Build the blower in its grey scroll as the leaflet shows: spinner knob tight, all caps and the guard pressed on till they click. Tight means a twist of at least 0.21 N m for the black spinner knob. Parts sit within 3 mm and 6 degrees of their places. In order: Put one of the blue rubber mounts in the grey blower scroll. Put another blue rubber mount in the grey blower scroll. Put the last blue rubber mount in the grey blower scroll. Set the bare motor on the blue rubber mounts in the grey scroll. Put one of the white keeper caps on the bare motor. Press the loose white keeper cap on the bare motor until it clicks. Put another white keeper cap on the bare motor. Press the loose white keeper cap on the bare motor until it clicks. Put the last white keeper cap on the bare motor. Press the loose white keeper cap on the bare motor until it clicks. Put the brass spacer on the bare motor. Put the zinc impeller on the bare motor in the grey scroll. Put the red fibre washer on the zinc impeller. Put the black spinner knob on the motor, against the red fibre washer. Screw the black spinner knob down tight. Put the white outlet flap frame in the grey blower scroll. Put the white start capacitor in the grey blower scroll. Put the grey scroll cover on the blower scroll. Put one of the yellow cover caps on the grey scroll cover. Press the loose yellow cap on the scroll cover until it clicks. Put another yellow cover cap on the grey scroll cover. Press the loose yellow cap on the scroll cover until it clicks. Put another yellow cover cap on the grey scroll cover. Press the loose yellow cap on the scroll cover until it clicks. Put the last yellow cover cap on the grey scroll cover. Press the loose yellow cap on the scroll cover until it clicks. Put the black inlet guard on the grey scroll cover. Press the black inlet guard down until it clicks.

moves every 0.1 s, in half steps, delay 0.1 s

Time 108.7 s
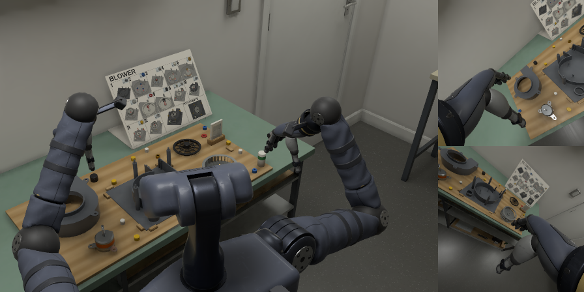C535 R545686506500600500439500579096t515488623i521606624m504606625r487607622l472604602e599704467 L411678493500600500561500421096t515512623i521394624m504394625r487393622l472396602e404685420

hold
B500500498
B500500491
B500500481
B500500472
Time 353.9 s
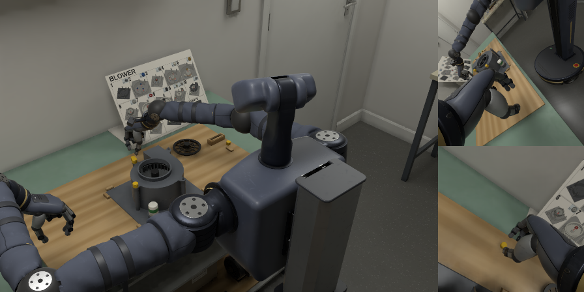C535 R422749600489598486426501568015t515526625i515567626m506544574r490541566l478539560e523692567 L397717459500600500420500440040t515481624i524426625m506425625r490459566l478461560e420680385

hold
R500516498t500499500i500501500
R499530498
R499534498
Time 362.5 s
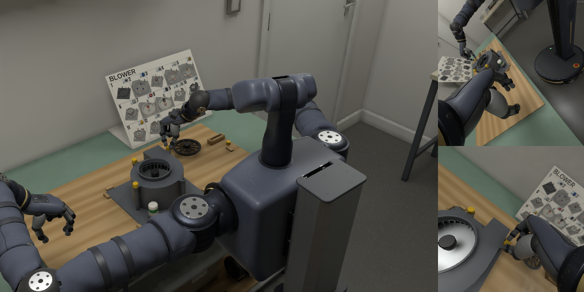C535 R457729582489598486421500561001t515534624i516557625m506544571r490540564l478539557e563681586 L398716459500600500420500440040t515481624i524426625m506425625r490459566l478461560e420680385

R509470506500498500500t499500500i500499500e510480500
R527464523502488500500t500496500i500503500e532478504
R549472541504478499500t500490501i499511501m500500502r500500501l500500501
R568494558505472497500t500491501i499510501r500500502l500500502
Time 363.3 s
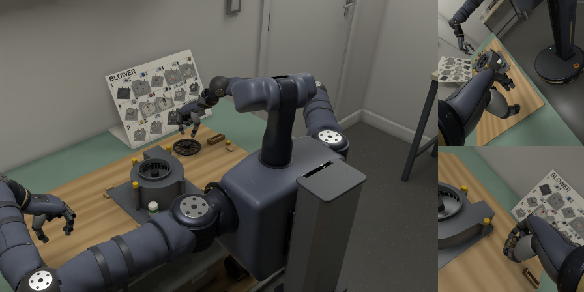C535 R478727600495599489407500536014t515527624i515567626m506544574r490540565l478539559e584682587 L397717459500600500420500440040t515481624i524426625m506425625r490459566l478461560e420680385

R576526568507468498500r500500501e545514493
R576528568509468498500e534512494
R574528566508466500500e528514495
R574528566506466500500l501500500
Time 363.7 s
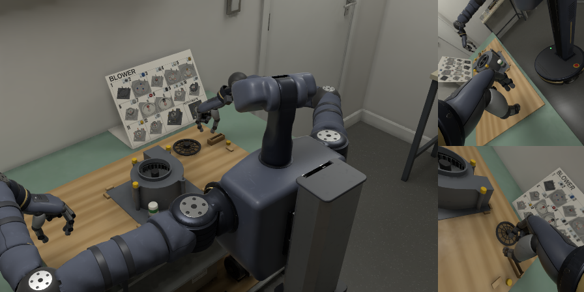C535 R493732613499600494401500515014t515526624i515567626m506544574r490540566l478539559e591684585 L397716459500600500420500440040t515481624i524426625m506425625r490459566l478461560e421679385

R572528565508468500500
R565542555506472500500
R552556540506478500500
R530556522504488499500
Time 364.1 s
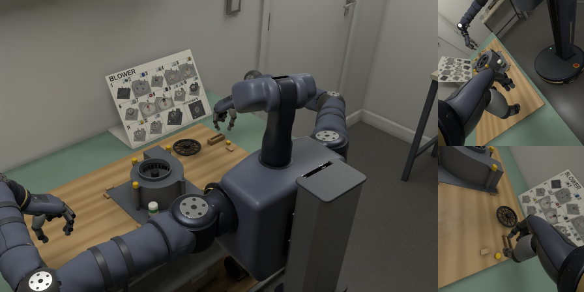C535 R508739626499600498400499492014t515526624i515567626m506544574r490540566l479539559e595689584 L397716459500600500420500440040t515481624i524426625m506425625r490459566l478461560e420680385

R512546509
R501526502
R500508500
hold
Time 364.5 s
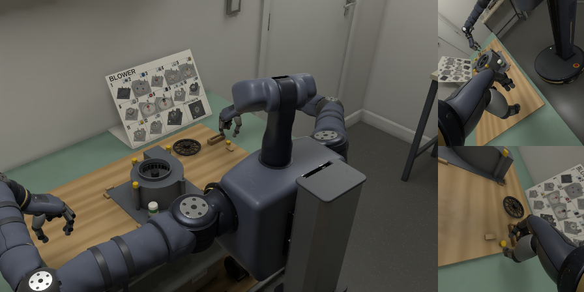C535 R512749629500600500401500486014t515526624i515567626m506544574r490540566l479539559e594693584 L397716459500600500420500440040t515481624i524426625m506425625r490459566l478461560e420680385

hold
hold
hold
R500516500t500499500i500501500
R500530498
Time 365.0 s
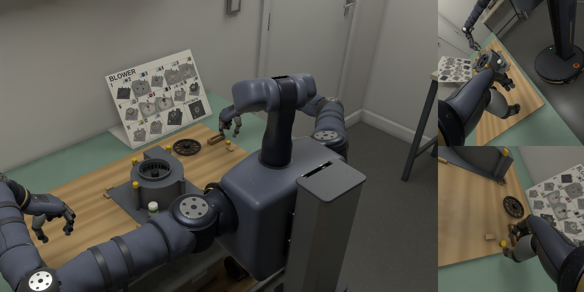C535 R512749629500600500401500487014t515526624i515567626m506544574r490540566l479539559e594693584 L397716459500600500420500440040t515481624i524426625m506425625r490459566l478461560e420680385

R500536498
R499530498e496504501
R499518498
hold
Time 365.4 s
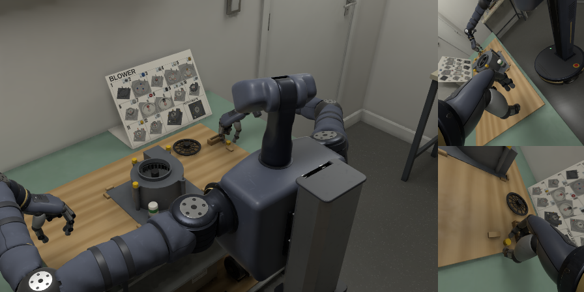C535 R512756629500600500401500487016t515525624i515568626m506544574r490540566l479539559e594695584 L397717459500600500420500440040t515481624i524426625m506425625r490459566l478461560e420680385

hold
hold
Rt500506500i500495500
hold
Ri500494500
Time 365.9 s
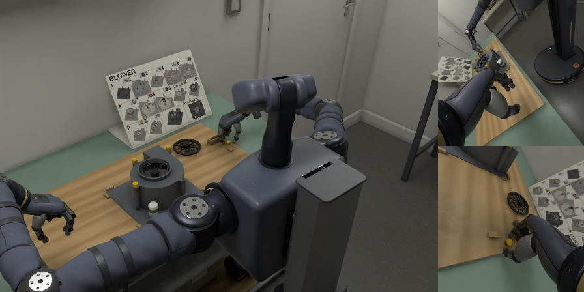C535 R512756629500600500401500487014t515526624i515567626m506544574r490540566l479539559e594695584 L397716459500600500420500440040t515481624i524426625m506425625r490459566l478461560e420680385

Rt500501499i500497499
Rt501505498i501493498m500500499r500500499l500500499
Rt501509498i501490497m500500497r500500497l500500497
Ri501492498
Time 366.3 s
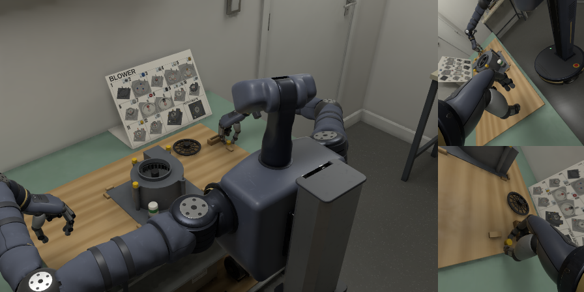C535 R512756629500600500401500487006t515532624i516561625m506544574r490540566l479539559e594695584 L397716459500600500420500440040t515481624i524426625m506425625r490459566l478461560e420680385

Rm500500497r500500497
Rm500500497r500500497l501501498
R500488500m500500497l501501498
R498466500m500500497r500500497l501501498
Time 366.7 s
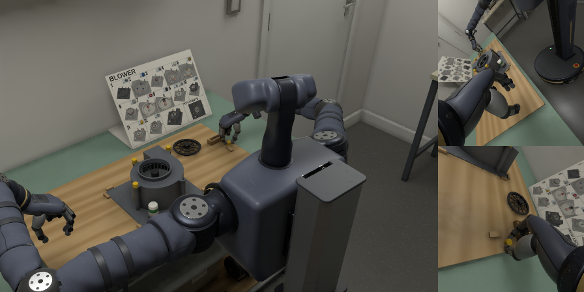C535 R512756629500600500401500487005t515532624i516560625m506544570r491540562l479540556e594695584 L397716459500600500420500440040t515481624i524426625m506425625r490459566l478461560e420680386

R492446484m500500497r500500497l500500498
R482436458
R471440435500502500500m500500497r499501497l500500498
R463456417
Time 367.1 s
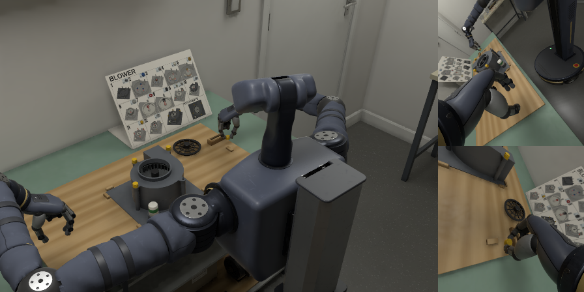C535 R510746625500600500401500487005t515532624i516560625m506544567r491540559l479540553e596691584 L397716459500600500420500440040t515481624i524426625m506425625r490459566l478461560e420680386

R460468405500502500500m500500497l500501498
R456470403498502500500e504478501
R458470403498502500500m500501498r500501499l500501499
R458470403500504500500
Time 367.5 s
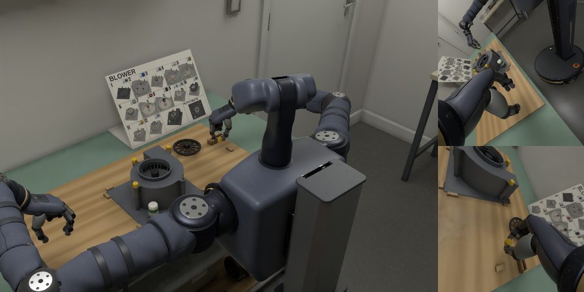C535 R501738605500600500401500488005t515532624i516560625m507544563r490541557l479541551e599687583 L397717459500600500420500440040t515481624i524426625m506425625r490459566l478461560e420680386

R460472403
R460470405498502500500r500502499
R460470405498502500500
R462472404
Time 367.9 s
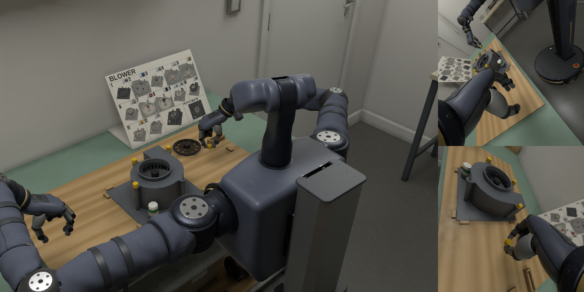C535 R492731584500600500400500490005t515532624i516560625m507545562r490542556l478542551e595684585 L397716459500600500420500440040t515481624i524426625m506425625r490459566l478461560e420680386

R462472404500502500500e454482509
R460474403500504502500e444478509
R458474405
R460474405498502500500
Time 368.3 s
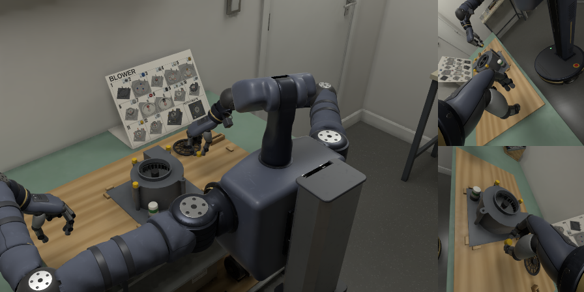C535 R484725564500600500400500493005t515532624i516560625m507545562r490543556l478542551e585681587 L397716459500600500420500440040t515481624i524426625m506425625r490459566l478461560e420680385

R461480408
R466496413500502500500
R475516436
R489534470500502500500
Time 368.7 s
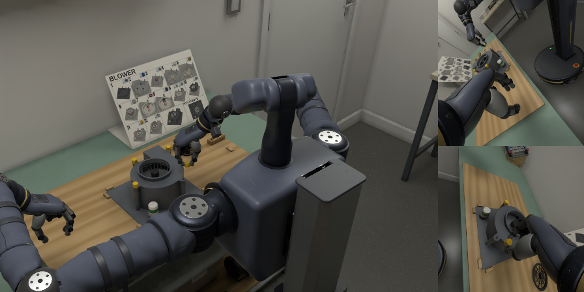C535 R475722542500600500400500494005t515533624i516560625m507545562r490543556l478542551e566679587 L397717459500600500420500440040t515481624i524426625m506425625r490459566l478461560e420680385

R500532494e494512499
R504516501e502502500
hold
R500500500
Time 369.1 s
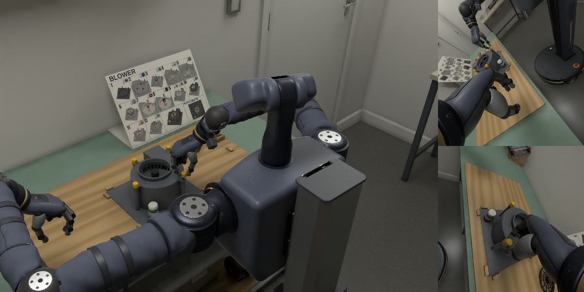C535 R474727540500600500400500495005t515533624i516560625m507545562r490543556l478542551e565680587 L397716460500600500420500440040t515481624i524426625m506425625r490459566l478461560e420680385

hold
R500502502
R497504503
R495504503
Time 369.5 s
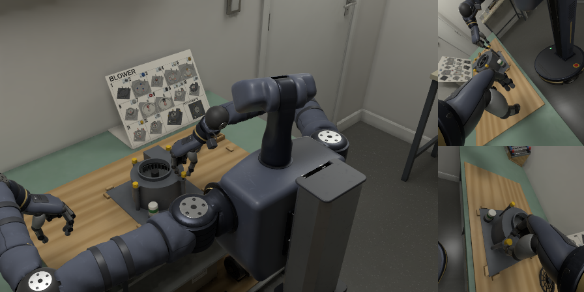C535 R474728540500600500400500495005t515533624i516560625m507545562r490543556l478542551e565680587 L397717459500600500420500440040t515481624i524426625m506425625r490459566l478461560e420680385

hold
hold
hold
hold
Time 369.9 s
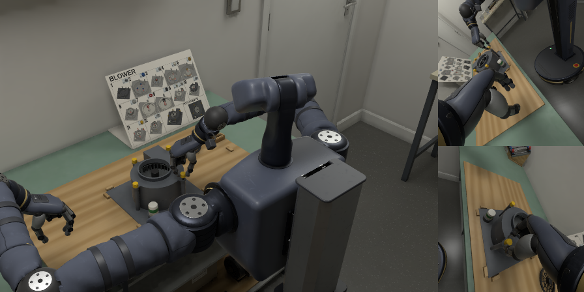C535 R473728540500600500400500495005t515533624i516560625m507545562r490543556l478542551e565681587 L397717459500600500420500440040t515481624i524426625m506425625r490459566l478461560e420680385

hold
R502498500
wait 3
R500502502
R500506502
R500508500
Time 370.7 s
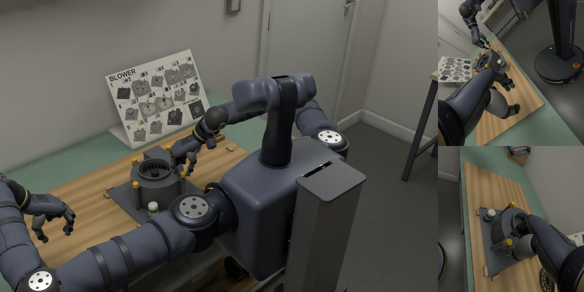C535 R473728540500600500400500495005t515533624i516560625m507545562r490543556l478542551e565681587 L397716459500600500420500440040t515481624i524426625m506425625r490459566l478461560e420680385

R500508500
R500508500
R500510500
R502508500
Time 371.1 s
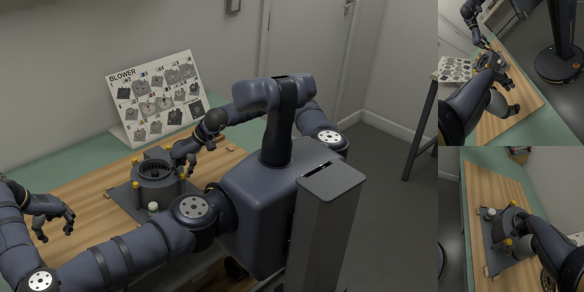C535 R473730540500600500400500495005t515533624i516560625m507545562r490543556l478542551e565682587 L397717459500600500420500440040t515481624i524426625m506425625r490459566l478461560e420680385

hold
hold
R500500500t500505498i501494498
Rt500502500i500498500
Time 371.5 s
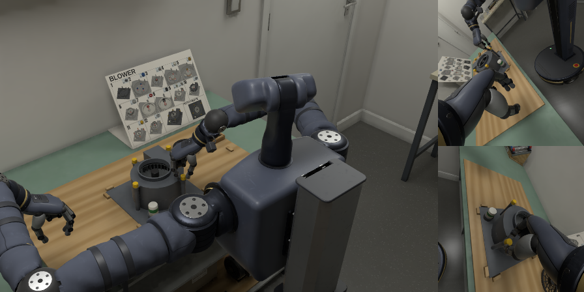C535 R473731540500600500400500495005t515533624i516560625m507545562r490543556l478542551e565682587 L397717459500600500420500440040t515481624i524426625m506425625r490459566l478461560e420680385

R502498500t500499500i500501500
R502496500t500498500i500502500
R500490502t500497500i500503500
R500484502t500496500i500504500
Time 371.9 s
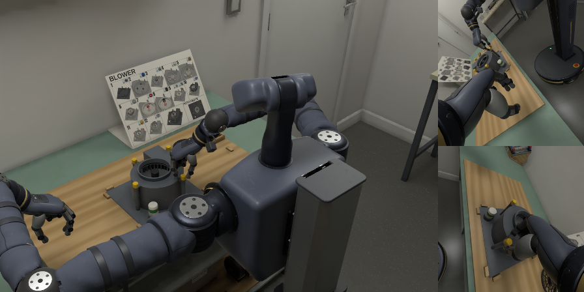C535 R473730540500600500400500495008t515531624i516563625m507545562r490543556l478542551e565682587 L397717459500600500420500440040t515481624i524426625m506425625r490459566l478461560e420680385

R500482500t500496500m500500501r500499501l500500501
R500484500m500499505r500498504l500499504
Rm500499506l500499503
R500498500r500499507l501498505
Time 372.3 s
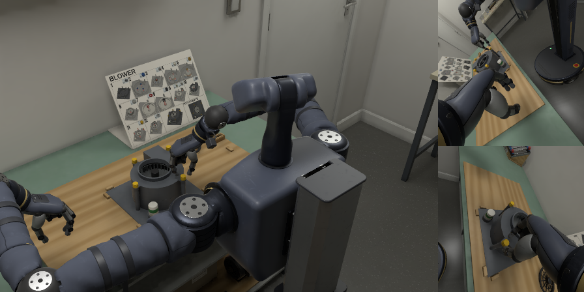C535 R473727541500600500400500495014t515527624i516566625m507544565r490541558l478541553e565680587 L397716459500600500420500440040t515481624i524426625m506425625r490459566l478461560e420680385

Ri499501500m500498505r500499505l500499503
Rm500498504r500499504l500500503
Rt500504500i500496500m500500505r500500503l500499503
R502500499i500495500
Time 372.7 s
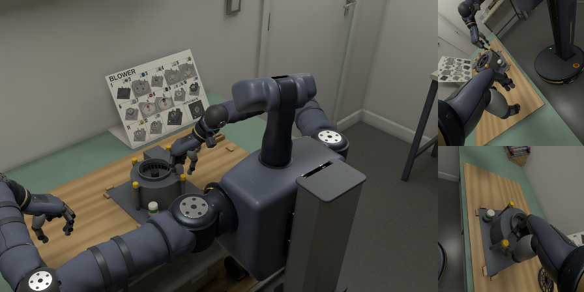C535 R473727541500600500400500495013t515527624i515568626m507542571r490540564l478540557e565680587 L397717459500600500420500440040t515481624i524426625m506425625r490459566l478461560e420680385

R503502497t500504500i500494500
R500504498t500504500i501494500
Ri501494500
R500506500t500503500i501494500
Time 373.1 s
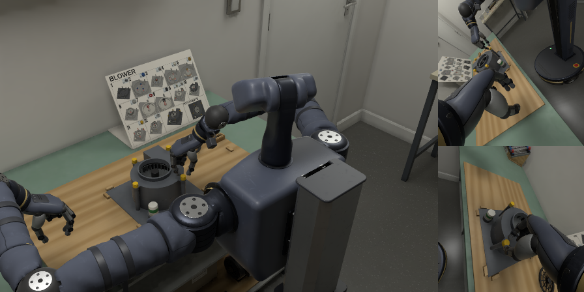C535 R473727540500600500400500495005t515532624i516560626m507543574r490541566l478539559e565681587 L397716459500600500420500440040t515481624i524426625m506425625r490459566l478461560e420680385

R500510500t500504500i501494500
R500510500i501494500
R502512500t500504500i501494499
R504514501t500505498i501492497
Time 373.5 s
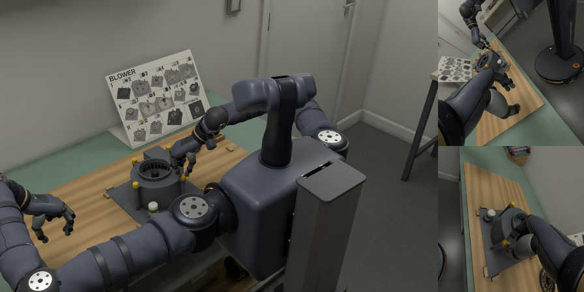C535 R473728540500600500400500495000t515535624i517555627m507543574r490541566l478539559e565681587 L397716459500600500420500440040t515481624i524426625m506425625r490459566l478461560e420680385

R504516501t501506498i501492497m500500499r500500499l501501499
Rt500508498i501490497m500500498r500500498l501501498
Rt501508498m500500497r500500497
Rt501508498i502490497l500500498
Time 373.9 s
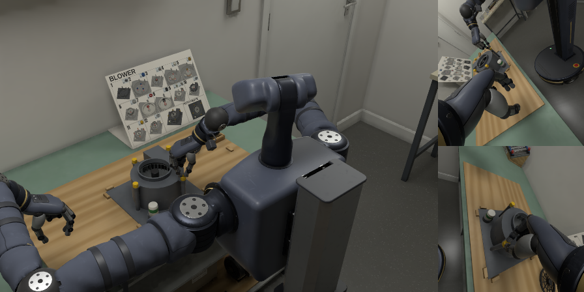C535 R473728540499600500400499495000t515538624i516553626m507543572r490541564l479539558e565682587 L397717459500600500420500440040t515481624i524426625m506425625r490459566l478461560e421680385

Rt501507498i502490496m500500498r500500498
R504512501t501508498l500500499
R503496503t501503499i501496498m499500500r499500500l500500501
R504478509t500494500i499507500m500500503r500500502l500500502
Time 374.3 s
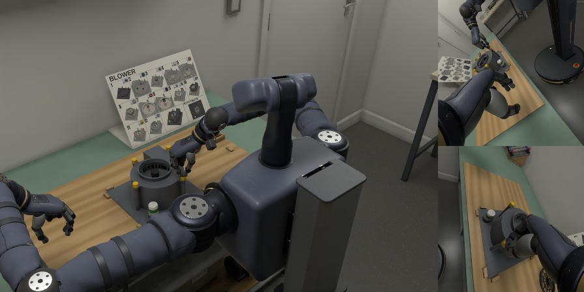C535 R473728540500600500400500495000t515539624i517552626m507543570r490540562l479539556e565681587 L397717459500600500420500440040t515481624i524426625m506425625r490459566l478461560e420680385

R501466537500496500500t500487501i498515500m500500504
R500468568500494500500t500488501r500500502l500500502
R499492588500492500500t500492501r500500502e536496503 Le500500502
R498514598500492500500e534508504
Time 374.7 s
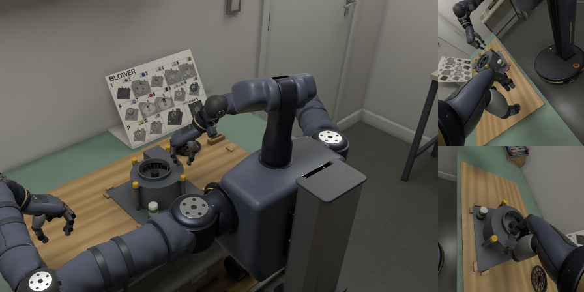C535 R473723553500600500400500491012t515528624i515566625m506543574r490540565l478539559e571679587 L397716459500600500420500440040t515481624i524426625m506425625r490459566l478461560e420680385

R496520600500492500500e524512502
R495520596500490500500
R495520596500490500500
R494520598500490500500
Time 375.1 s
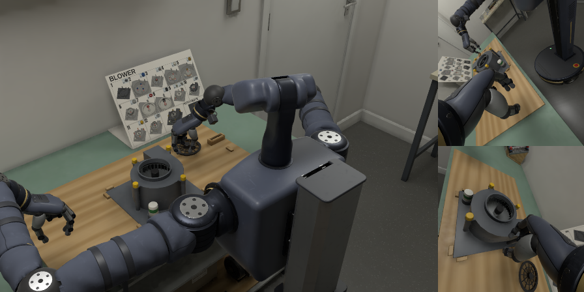C535 R472727572501600500401501485014t515526625i515567626m506543574r490540566l478539559e574681587 L397716459500600500420500440040t515481624i524426625m506425625r490459566l478461560e420680385

R496522600502492500500
R498520600502492500500
R500520599502490500500
R501522597502490500500
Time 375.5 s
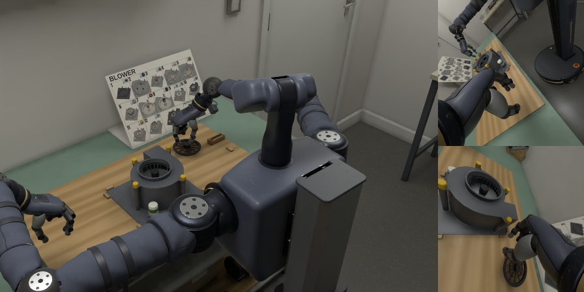C535 R471732596501600500403501477014t515526625i515567626m506543574r490540566l478539559e571687587 L397716459500600500420500440040t515481624i524426625m506425625r490459566l478461560e420680385

R499522597501490502500
R497524596500492500500
R496538581500494500500e443510490
R497552561502494500500
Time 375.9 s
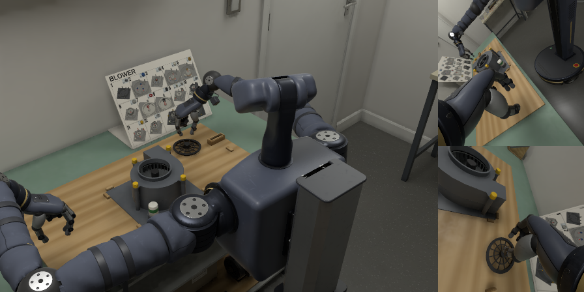C535 R471736614500600499404500472014t515526625i515567626m506543574r490540566l478539559e563690586 L397716459500600500420500440040t515481624i524426625m506425625r490459566l478461560e420680385

R500554535
R501544513
R501524502
hold
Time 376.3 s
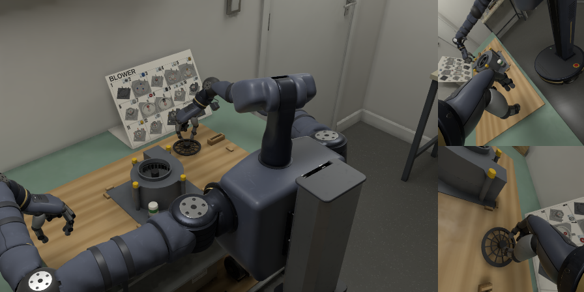C535 R471747620500600500405500469014t515526625i515567626m506543574r490540566l478539559e555694584 L397717459500600500420500440040t515481624i524426625m506425625r490459566l478461560e420680385

hold
hold
R502514500t500496500i500505500
R502530500
R502536500
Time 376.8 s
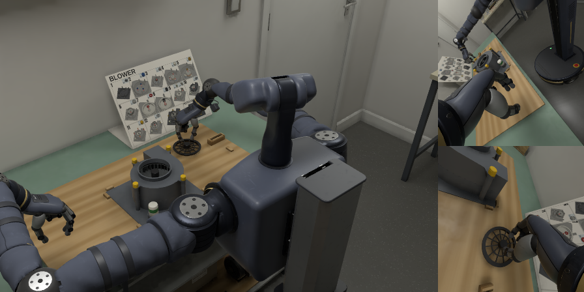C535 R471748620500600500405500470015t515526625i515568626m506543574r490540566l478539559e555695584 L397717459500600500420500440040t515481624i524426625m506425625r490459566l478461560e420680385

R500530500
R500516500
hold
hold
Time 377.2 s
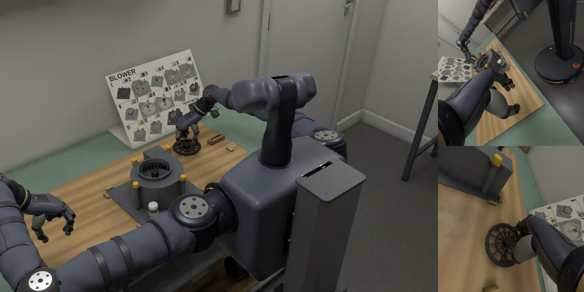C535 R471754621500600500405500470020t515522625i515571625m506543574r490540566l478539559e554698583 L397716459500600500420500440040t515481624i524426625m506425625r490459566l478461560e420680385

Rt500499500
Rt500506500i500496500
R500502498t500507500i500495500
hold
R500504498t500505500i500494500
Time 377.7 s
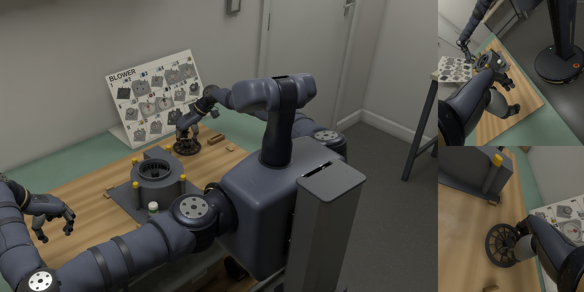C535 R471754620500600500405500470013t515528625i515569626m506543574r490540566l478539559e555698583 L397717459500600500420500440040t515481624i524426625m506425625r490459566l478461560e420680385

Rt500502499i500497499
Rt501506498i501493498m500500499r500500499l501500499
Rt501510497i502490497m500500497r500500497l501500497
R500502500
Rm500500497r500500497
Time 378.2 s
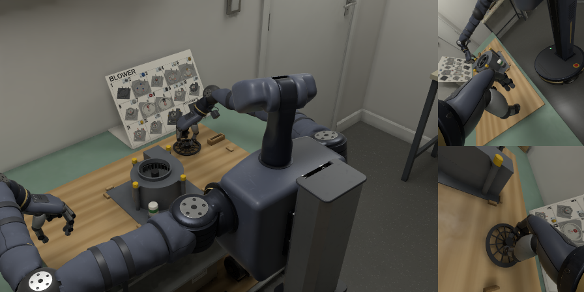C535 R471754620500600500405500470010t515530624i516565625m506543573r490540565l479539558e555698583 L397716459500600500420500440040t515481624i524426625m506425625r490459566l478461560e420680385

R500498500m500500497r500500497l500500498
R500480498m500500497l501500498
R501454496m500500497r500500497l501501498
R499426489m500500497r500500497l500501498e516462512
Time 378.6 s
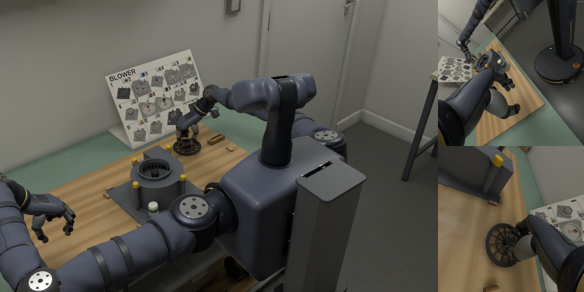C535 R471753620500600500405500470009t515530624i516565625m507544569r490540561l479540555e555697583 L397717459500600500420500440040t515481624i524426625m506425625r490459566l478461560e420680385

R493410478e520452511
R486408457500498500500t501508498m500500497r500501497l500500498
R482416442
R477430426498498500500
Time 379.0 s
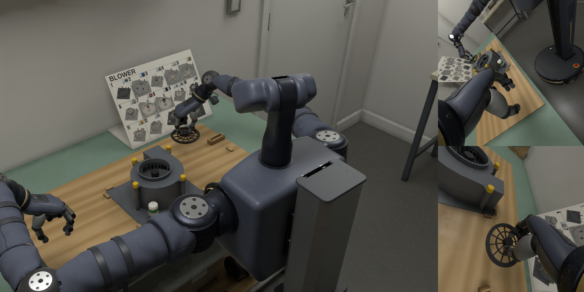C535 R469733613500600501405500469009t515530624i516565625m507544565r490541558l479540552e560687586 L397716459500600500420500440040t515481624i524426625m506425625r490459566l478461560e420680385

R476442416498496500500m500501498r499501499l500501499
R471454408e498476501
R468462403500496500500e492474500
R469468402500496500500i500492498r500502499e488478499
